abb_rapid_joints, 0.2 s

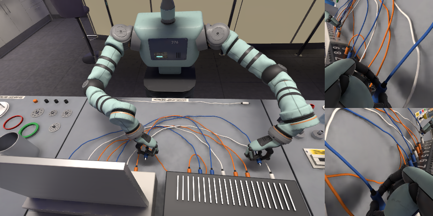R joints 71 33 -42 82 93 -90 -20, 603 -58 54, 35 -20 -91, 2 98 -21, 4, tips 15 27 91, 15 49 91, 6 38 53. L joints 53 61 -24 78 115 -91 -54, 600 348 57, 38 18 -91, -4 98 18, 3, tips 15 -27 90, 16 -48 91, 6 -37 53. Torso joints 209. Base. Camera 857 60 634, -65 -10 -75, -8 99 -6
T_ROB_R: MoveAbsJ [71.3,32.9,-42.4,81.6,93.0,-89.9,-19.5], vmax, fine, tool0;
T_ROB_R: g_MoveTo 3.7;
T_ROB_R: Set_thumb [15.0,27.1,90.8];
T_ROB_R: Set_index [15.5,48.9,91.5];
T_ROB_R: Set_middle [5.6,37.9,53.0];
T_ROB_L: MoveAbsJ [52.8,61.0,-24.1,78.3,115.2,-91.3,-53.5], vmax, fine, tool0;
T_ROB_L: g_MoveTo 3.5;
T_ROB_L: Set_thumb [14.8,-26.9,90.3];
T_ROB_L: Set_index [16.0,-48.5,91.1];
T_ROB_L: Set_middle [5.7,-37.4,53.0];
Set_torso [209.2];
Set_base [0.0,0.0,0.0];

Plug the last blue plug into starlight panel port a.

T_ROB_R: MoveAbsJ [72.8,30.2,-42.4,74.6,94.0,-89.4,-23.8], vmax, fine, tool0;
T_ROB_R: g_MoveTo 0.0;
T_ROB_R: Set_thumb [16.0,34.1,87.8];
T_ROB_R: Set_index [16.5,42.9,88.5];
T_ROB_R: Set_middle [5.7,37.9,52.9];
T_ROB_L: MoveAbsJ [56.2,58.1,-26.2,71.8,115.4,-93.7,-55.2], vmax, fine, tool0;
T_ROB_L: g_MoveTo 0.0;
T_ROB_L: Set_thumb [15.8,-32.9,88.2];
T_ROB_L: Set_index [16.7,-43.7,88.5];
T_ROB_L: Set_middle [5.7,-37.4,52.9];
